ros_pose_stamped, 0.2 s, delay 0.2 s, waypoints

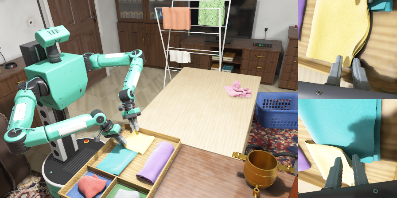R 658 -164 823, 42 28 -86, -90 -1 -44, 18. L 661 -39 823, 41 -35 -84, -90 -1 -44, 19. Base. Camera 1303 -940 1668, -44 74 -51, 88 47 -7
right_pose: {position: {x: 0.6582, y: -0.1644, z: 0.8232}, orientation: {x: -0.709, y: 0.655, z: -0.062, w: 0.252}}
right_gripper: {position: 0.0185}
left_pose: {position: {x: 0.6613, y: -0.0386, z: 0.8226}, orientation: {x: -0.654, y: 0.701, z: -0.281, w: 0.033}}
left_gripper: {position: 0.0186}
base: {forward: 0.0000, left: 0.0000, turn_left: 0.000}

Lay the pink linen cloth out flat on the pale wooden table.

right_pose: {position: {x: 0.6391, y: -0.1653, z: 0.8449}, orientation: {x: -0.708, y: 0.656, z: -0.060, w: 0.255}}
right_gripper: {position: 0.0274}
left_pose: {position: {x: 0.6407, y: -0.0390, z: 0.8448}, orientation: {x: -0.654, y: 0.700, z: -0.284, w: 0.034}}
left_gripper: {position: 0.0275}
base: {forward: 0.0001, left: -0.0003, turn_left: 0.000}
